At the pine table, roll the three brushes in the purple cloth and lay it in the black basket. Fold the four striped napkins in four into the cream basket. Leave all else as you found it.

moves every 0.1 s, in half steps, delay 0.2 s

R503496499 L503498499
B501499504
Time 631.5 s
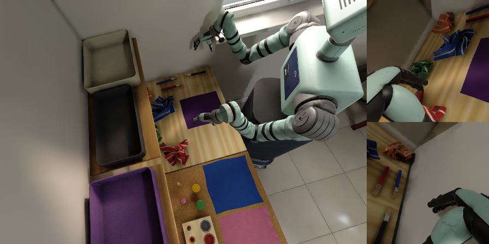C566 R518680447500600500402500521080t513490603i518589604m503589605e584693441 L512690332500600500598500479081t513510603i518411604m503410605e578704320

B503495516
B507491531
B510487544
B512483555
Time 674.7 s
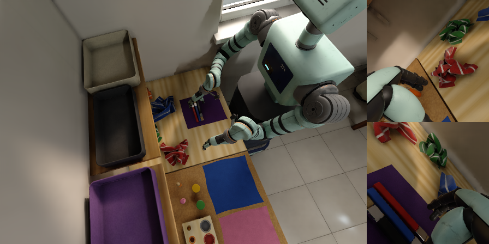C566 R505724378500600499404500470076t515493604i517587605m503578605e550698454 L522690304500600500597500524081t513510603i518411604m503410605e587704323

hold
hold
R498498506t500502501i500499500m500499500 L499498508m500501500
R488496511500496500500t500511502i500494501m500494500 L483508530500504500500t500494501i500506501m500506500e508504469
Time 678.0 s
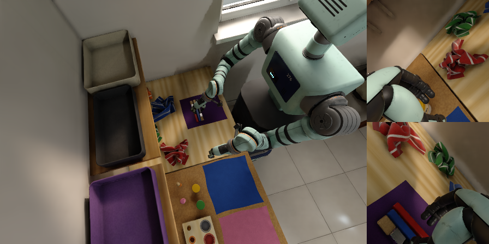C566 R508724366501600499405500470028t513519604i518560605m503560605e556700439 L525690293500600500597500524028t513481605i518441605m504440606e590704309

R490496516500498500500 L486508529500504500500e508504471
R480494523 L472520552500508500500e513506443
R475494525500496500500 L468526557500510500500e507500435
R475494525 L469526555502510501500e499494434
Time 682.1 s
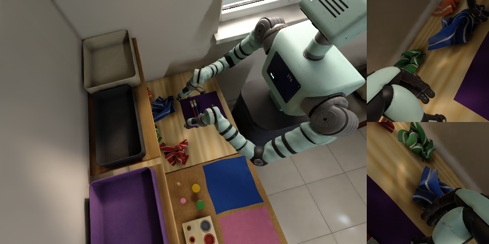C566 R485724387500600499403500474028t513519604i518560605m503560605e559700442 L497717340500600499599500489028t513481605i518441605m504440606e574693289

R488504511 L486524529
L499504510
hold
hold
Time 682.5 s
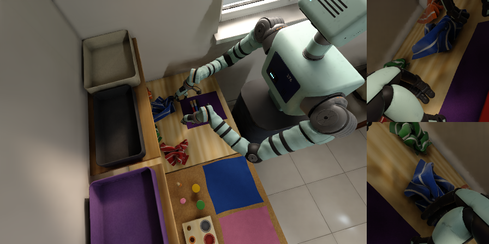C566 R481726390500600499403500476028t513519604i518560605m503560605e557699443 L492725348500600499598500481028t513481605i518441605m504440606e568689291

L501498498
hold
R504504499 L502504501
R508514501 L504514499
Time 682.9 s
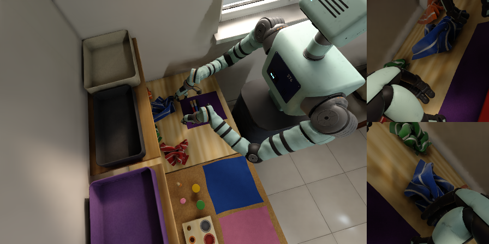C566 R482726390500600499403500476028t513519604i518560605m503560605e557699443 L492725348500600500598500481028t513481605i518441605m504440606e568689291

R513520500 L504520499
R513522500 L504522499
R508518501 L504518499
R504512499 L503512499
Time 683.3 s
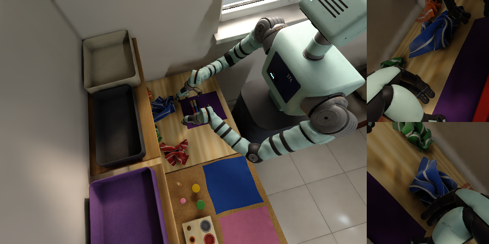C566 R483730390500600500403500476028t513519604i518560605m503560605e559700444 L492729348500600500598500481028t513481605i518441605m504440606e568690292

R503508499 L502508501
R503506499 L503506499
R503504499 L503504499
hold
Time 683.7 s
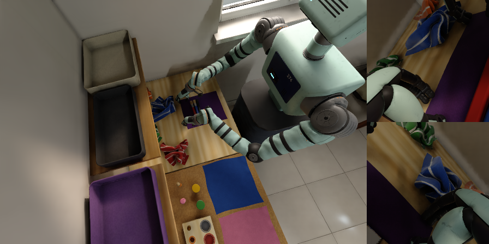C566 R484733390500600500403500476028t513519604i518560605m503560605e561700444 L493732348500600500598500481028t513481605i518441605m504440606e569690292

Rt500502500i500499500 L503500499
Rt500506499i500496499m500499500 Lm500501499
Rt501509499i500494499m500498500
Rm500497500
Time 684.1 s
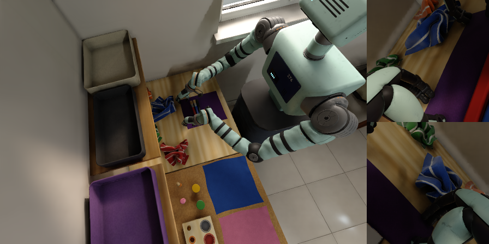C566 R484734390500600499403500476027t513520604i518560605m503560605e561700444 L493733348500600500598500481028t513481605i518441605m504440606e569690292

Rt500504500
Rt499500500
Rt500502500i500498500m500498500 Lt500495500i500505500m500504501
Rt500504499i500497500m500497500
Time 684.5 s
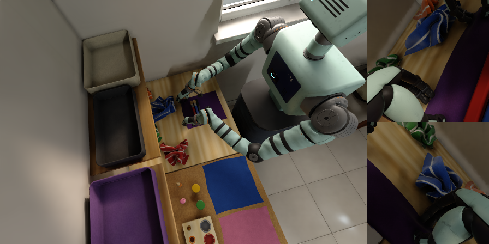C566 R484734390500600499403500476015t513527603i518554604m503557604e561700444 L493733348500600500598500481028t513481605i518440605m504441605e569690292

R502498501i500497500 Lm500504500
Rt500504499i500497500m500498500 Lt500495500i500505500m500505500
Ri500497500m500498500 Lt500495500i500505500m500505500
Rt500502500m500498500 Lt500494500i500505500m500505500
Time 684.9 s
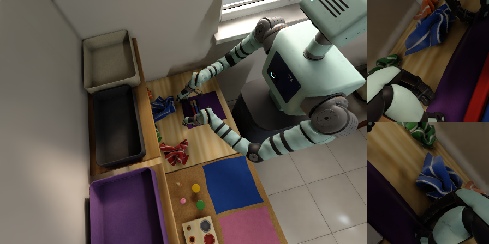C566 R484734390500600499403500476010t513530603i518552604m503554604e561700444 L493733348500600500598500481020t513478605i518445605m504445605e569690292

Rt500502500i500498500m500498500 Lt500494500i500505500m500505500
Rt500503500i500498500m500498500 Lt500494500i500505500m500505500
Ri500497499m500498500 Lt500493499i500505500m500505500
Rt500503499m500498500 Lt500493499i500506500m500506500
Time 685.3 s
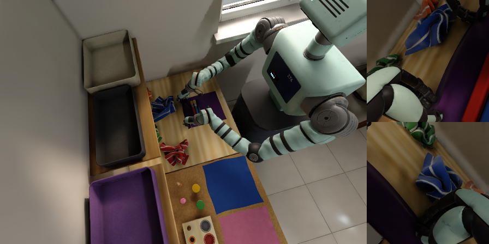C566 R484734390500600499403500476006t513532603i518549604m503552604e561700444 L493732348500600500598500481010t513473605i518451605m504451605e569690292

Rt500503499i500497499m500498500 Lt500493500i500506500m500506500
Lt500495500i500506499m500506500
Lt500494500i500506498m500506500
Rm500499500 Lt500494499i500504499m500501499
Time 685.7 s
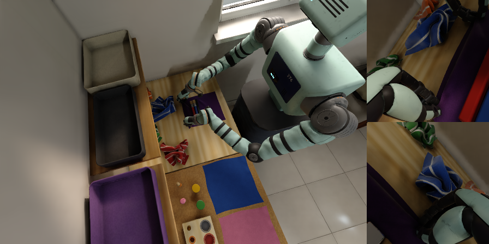C566 R484734390500600499403500476001t514534602i518547603m503550604e561700444 L493732348500600500598500481000t513467605i518456606m504457606e569690292

Lt500491497i499507497m500502498
Lt501487495i498510496m500504497
Rt501508497i499495498m500496499 Lt502480492i498515494m500507497
Rt502517492i499489495m500493497 Lt503471486i497521490m501509495
R503496499t502520490i499486494m500492497 L503498499t504468483i498523488m501510494
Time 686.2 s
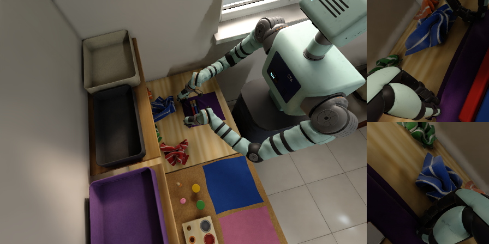C566 R484734390500600499403500476001t514534602i518546603m503550604e561700444 L493732348500600500598500481000t513466605i518456606m503459605e569690292

R506490500t503520490 L507494498t505468483
R508484501 L509488499
R508482501t503519490i498485493m501495498 L508484501t504468483
R512482502t503520490 L512482502
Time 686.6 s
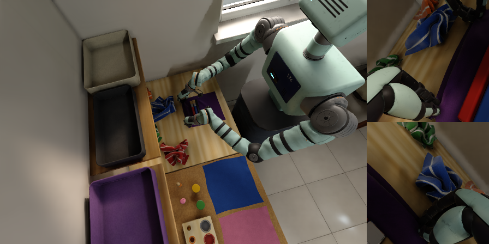C566 R484733390500600499403500476000t513537601i518546604m503545603e561700444 L493732348500600500598500481000t513465605i518457606m504460605e570691292

R516482503m501494498 L516482503
R518482504 L518482504
R520482505t502520489m500494497 L520482503
R520484505i495486494 L520484503
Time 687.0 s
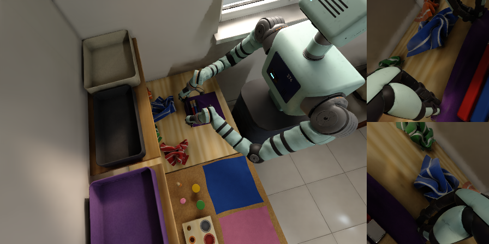C566 R486730391500600499403500476000t514538602i521544604m504545603e562701445 L495729349499600500598501481000t513465605i518457606m505460605e571691291

R518490504 L520488505
R518494504t502520489i496484493 L518492504
R518494504i500482492 L518494504
R515494501m501495498 L516496503
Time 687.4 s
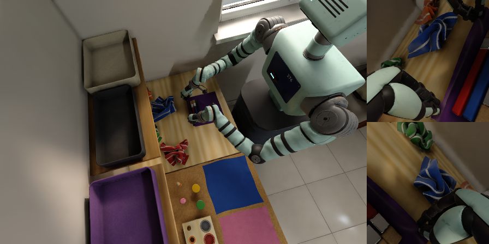C566 R490727392500600499403500476000t512539602i517546605m503543603e565701446 L499726350499600500598501481000t513465605i518457606m505460605e573693291

R508496501t504521489i500482491
hold
Rm500494497
hold
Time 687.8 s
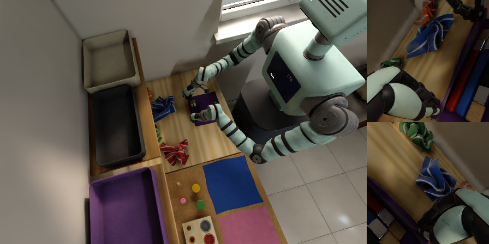C566 R493727393500600499403500476000t513538602i517546605m504543603e567701447 L502726350500600500598500481000t513465605i518457606m505460605e574694291

R503496499t503522488 L503496499
hold
Ri498481491
hold
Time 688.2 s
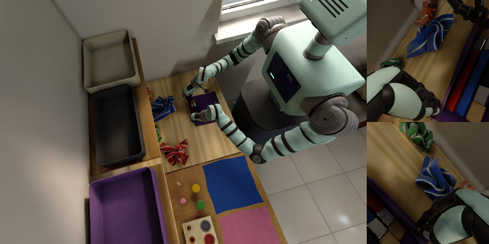C566 R493727393500600499403500476000t514538602i518546605m503543604e567701447 L502726350500600500598500481000t513465605i518457606m505460605e574694291

Ri498481491
Rm501494497
hold
hold
hold
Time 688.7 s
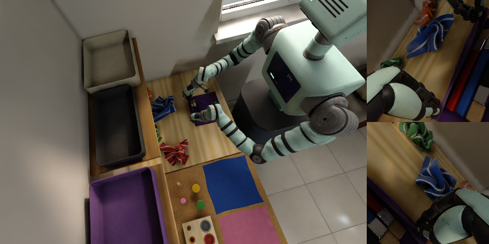C566 R493727393500600499403500476000t514538602i519546605m503542603e567701447 L502726350500600500598500481000t513465605i518457606m505460605e574694291

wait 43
L503496499e494494494
R508492501 L506494500e493492489
R514490503 L513490500e496494488
R516488503 L516488501e496494488
R516488503 L516488501e496494488
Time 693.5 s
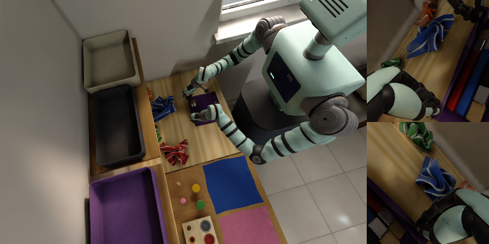C566 R493726393500600499403500476000t514538602i518546605m504542603e567701447 L502726351500600500598500481000t513465605i518457606m505460605e573693290

R513488504 L515488501
R513490504 L514488503
R516494503 L516494503
R518498502 L518498504
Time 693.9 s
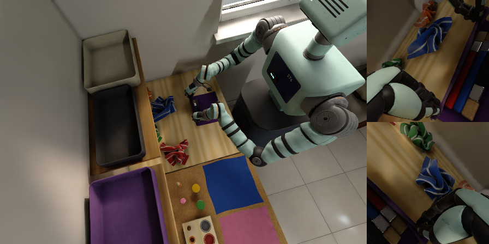C566 R496724394500600499403500476000t514538602i518546605m504542603e569702448 L505723351499600500598501481000t513465605i518457606m505460605e573692288

R520498503 L520498505
R520498505 L520498503
R520498505 L520498503
R518498504 L518500504
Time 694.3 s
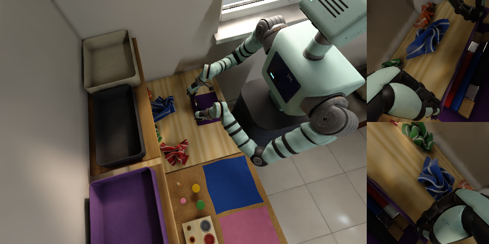C566 R500724394500600499403500476000t514538602i518546605m504542603e572702449 L509723352500600500598500481000t513465605i518457606m505460605e575694288

R512500502 L512500502
R504498499
hold
hold
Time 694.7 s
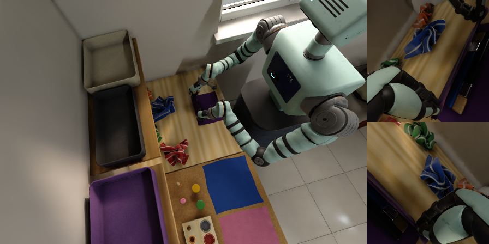C566 R503725395500600499403500476000t514538602i518546605m504542603e575702451 L512723353500600500598500481000t513465605i518457606m505460605e577695288

hold
hold
L504496499
L504494499
hold
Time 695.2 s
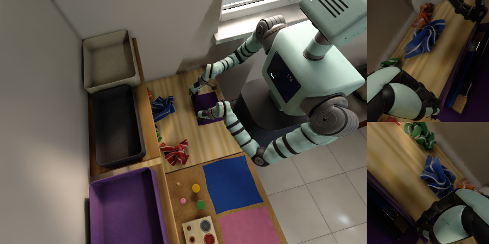C566 R503725395500600499403500476000t514538602i518546605m504542603e575702450 L512724353500600500598500481000t513465605i518457606m505460605e577695288

hold
hold
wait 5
R508504501 L508504501
R516510503 L516510501
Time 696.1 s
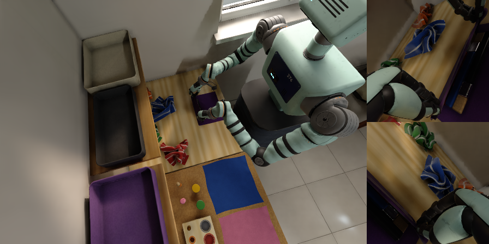C566 R503725395500600499403500476000t514538602i518546605m504542603e575702450 L512723353500600500598500481000t513465605i518457606m505460605e577695288

R518512504 L518512502
R518512502 L518512502
R514510503 L514512503
R508510501 L510510501
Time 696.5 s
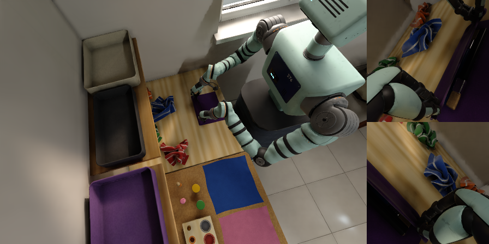C566 R506727396500600499403500476000t514538602i518546605m504542603e578702452 L515726353500600500598500481000t513465605i518457606m505460605e579696288

R506508500 L508508501
R506506500 L506506500
L504502499
hold
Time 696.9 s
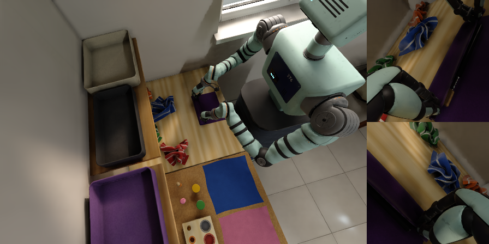C566 R507730396500600499403500476000t514538602i518546605m504542603e581702452 L517729354500600500598500481000t513465605i518457606m505460605e581698288

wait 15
Lt504469483
Rt501514493i498488494m500499499 Lt503478489i498514493m499504496
Rt499497500i499502499m500509501 Lt501498497i499498499m499491500
Rt498484502i500511500m500512502 Lt500513500i500487500m499486501
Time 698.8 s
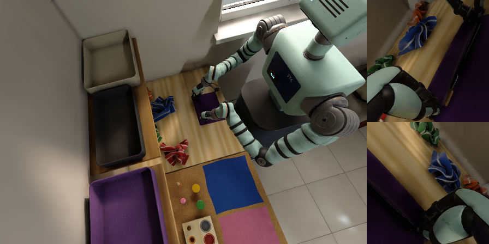C566 R508730396500600499403500476000t514538602i518546605m504542603e581702453 L517729354500600500598500481000t513465605i518457606m505460605e581698288

Rt499481502i500512500m500514502 Lt500515500i500485500m499487500
Rt499483502i500511500m500510501 Lt500516500i500485499m499487500
Rt500493500i500505500 Lt500508500i500493500m500493500
Rt500498500i500501500m500502500 Lt500502500i500498500
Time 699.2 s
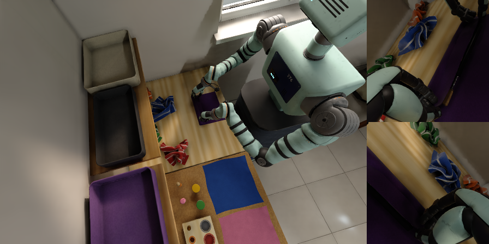C566 R508730396500600499403500476013t513527604i518554605m504553605e581702453 L517729354500600500598500481012t513473605i518448606m504448605e581698288

Li500501500
R506496500 L504496499
R508494501 L508494501i500501500
R508494501 L510494501
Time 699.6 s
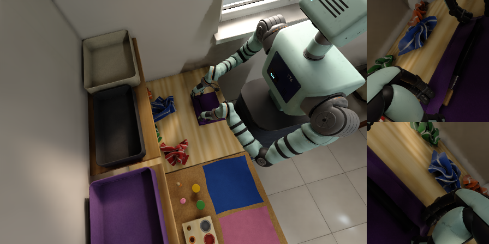C566 R508730396500600499403500476025t513520604i518558605m504558605e581702453 L517729354500600500598500481026t513480605i518442605m504442605e581698288

R510494501t500501500 L510492501
R509488503 L510488501
R508482503 L511482499
R508478501 L511480499e497498497
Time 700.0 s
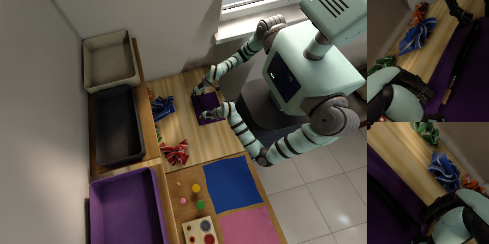C566 R509729397500600499403500476025t513520604i518558605m504558605e582702453 L519728354500600500598500481025t513480605i518442605m504442605e582698288

R510476501 L513478500500502500500
R512464502 L523464501500510500500
R515456501 L532456505500518500500
R511470499 L524470504
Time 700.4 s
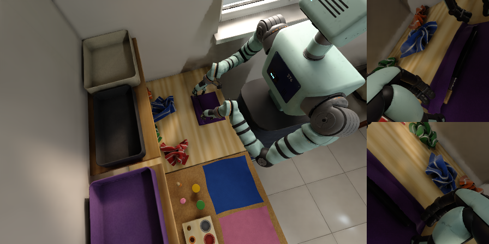C566 R511725397500600499403500476024t513521604i518558605m504558605e583702453 L521723354500600500598500479025t513480605i518442605m504442605e582698288

R504488499 L508488501500504500500
hold
hold
hold
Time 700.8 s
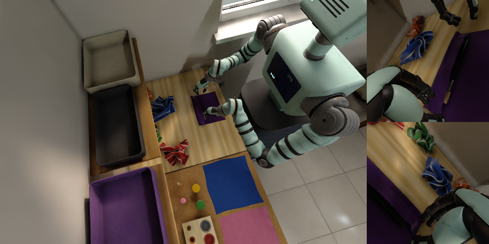C566 R513720398500600499403500476024t513521604i518558605m504558605e583703452 L525718355499600500596501472025t513480605i518442605m504442605e583698287

hold
Re504502493
Re519514470
Re530522449
Re528520448
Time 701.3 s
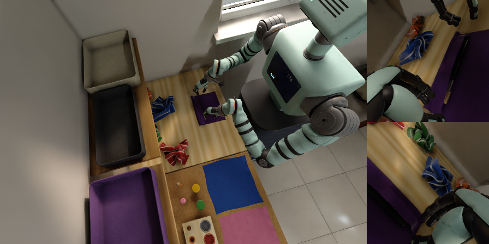C566 R512720398500600499403500476024t513521604i518558605m504558605e583703452 L525718355499600500596501472025t513480605i518442605m504442605e583698287

hold
hold
hold
R499506489t500496500i500503500m500503500 L495506503t500503500i500497500m500498500
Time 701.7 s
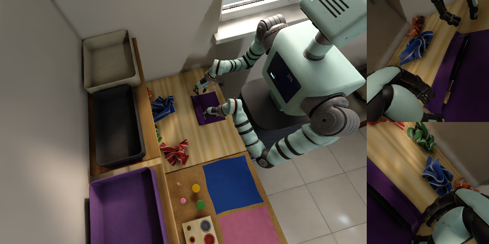C566 R512720397500600499403500476024t513521604i518558605m504558605e588706443 L525718355499600500596501472025t513480605i518442605m504442605e583698287

R499516478t500491500i500509500m500509500 L488516504t500508500i500491500m500492500
R498520474t500488500i500512500m500512500 L485520506t500512500i500488500m500488500
R496520473 L484520505
R496520475 L484520505
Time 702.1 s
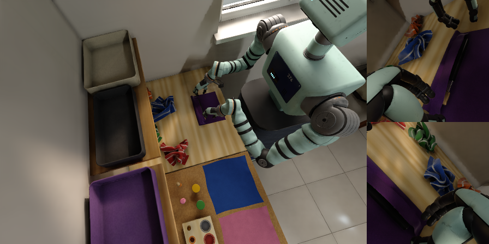C566 R512722395500600500403500476030t513518604i518561605m503561605e588707442 L524721356500600500596500472030t512482605i518439605m504439605e582698287

R497518478 L486518504
R500512487 L493514502
R501508496 L500510500
R503508499 L502506501
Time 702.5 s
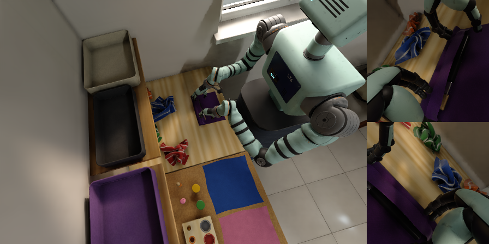C566 R511727390500600500403500476048t513509604i518570605m503570605e587707439 L520726357500600500596500472049t512491605i518430605m504430605e580697288

R503508499 L502506501
R502508501 L503508499
R502508501 L503508499
hold
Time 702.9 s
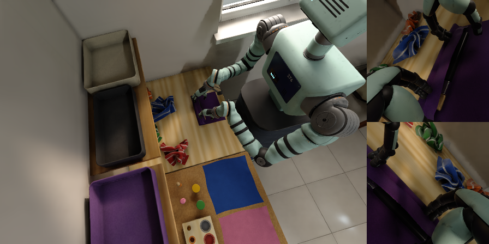C566 R511729389500600500403500476049t513509604i518570605m503570605e587707440 L519728357499600500596501472049t512492605i518430605m504429605e580697288

hold
hold
R508498501 L506498500
R514498503 L512498502
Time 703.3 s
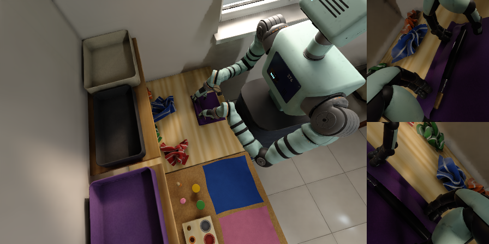C566 R511731389500600500403500476049t513509604i518570605m503570605e588707440 L519729357499600500596501472049t512492605i518430605m504429605e581697288

R516498503 L516498503
R514498503 L516498503
R514498503 L514498503
R516498503 L514498503
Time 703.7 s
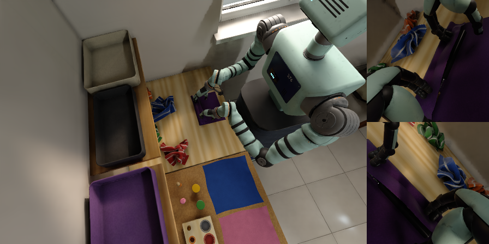C566 R513731390500600499403500476049t513509604i518571605m503570605e590707441 L521730358499600500596501472049t512492605i518430605m504429605e582698288

R516498503 L514498503
R515498501 L514498503e501500496
R515498501 L514498503
R514500503 L512500502
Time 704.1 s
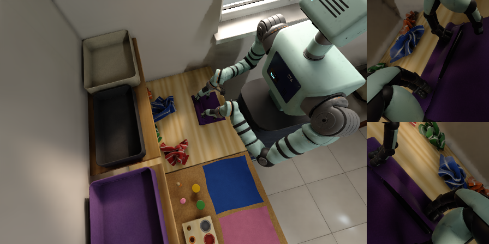C566 R516731391500600499403500476049t513509604i518571605m503570605e592707442 L524730358499600500596501472049t512492605i518430605m504429605e584699288

R512500502 L512500502
R512500502 L512500502
R512500502 L512500502
R511498504 L512498502
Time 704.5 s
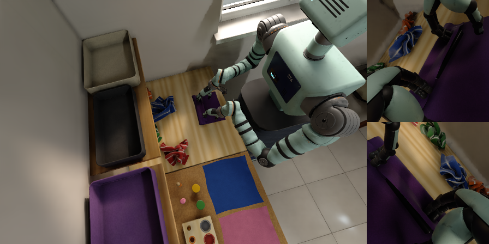C566 R518731391500600499403500476049t513509604i518571605m503570605e595706443 L526730359499600500596501472049t512492605i518430605m504429605e585699288

R511490506 L513490500500504500500
R512484508 L513484500500508500500
R511482510 L511480499500508500500
R509480510 L511480499500508500500
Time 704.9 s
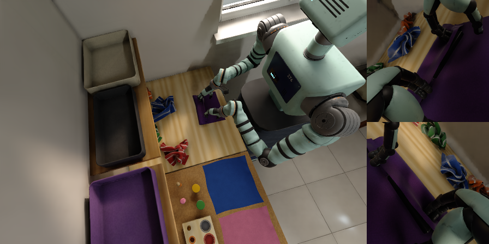C566 R521731392500600499403500476049t513509604i518571605m503570605e597706444 L529730359499600500596501471049t512492605i518430605m504429605e586700288

R510478508 L511480498500510500500
R510480508 L511482498500510500500
R507488504 L509488499
hold
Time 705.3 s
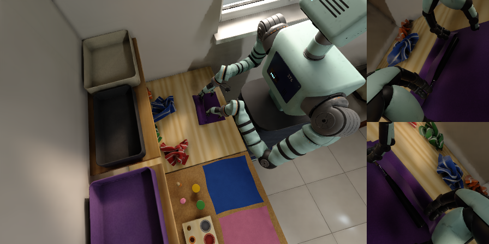C566 R523727394500600499403500476049t513509604i518571605m503570605e599706444 L531726359499600500593501464049t512492605i518430605m504429605e586699286

hold
hold
R502498501502498501500
R507502504504492495500
R514506509506480487500e497502495
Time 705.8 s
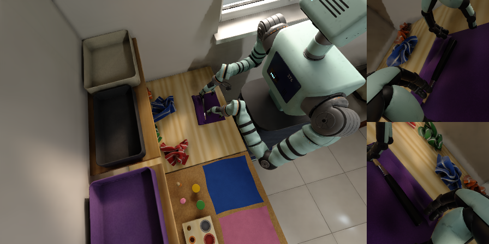C566 R523726395500600499403500476049t513509604i518571605m503570605e599705444 L532725359499600500592501462049t512492605i518430605m504429605e586699285

R519510513509464480500e500504487
R526510515510448478500e496504486
R531506515505434479500e495506484
R533500515500422481500e494506481
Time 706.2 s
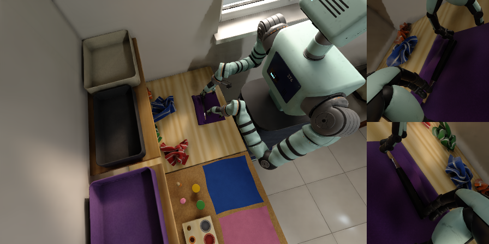C566 R526728397508600505408510461049t513509604i518571605m503570605e599706444 L532725359499600500592501462049t512492605i518430605m504429605e586699285

R530490517491414489500e494504481
R525484515484414499500e493504483
R519482513480422508500e494506485
R513482511478434514500e496506488
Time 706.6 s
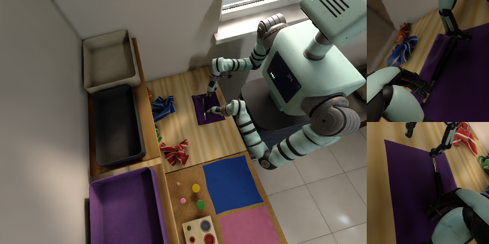C566 R533728402515598512446519418049t513509604i518571605m503570605e599706440 L532725359499600500592501462049t512492605i518430605m504429605e586699285

R508484507482450515500e497504490
R505490504488470511500e497502495
Re496500499
R502496501500498500500
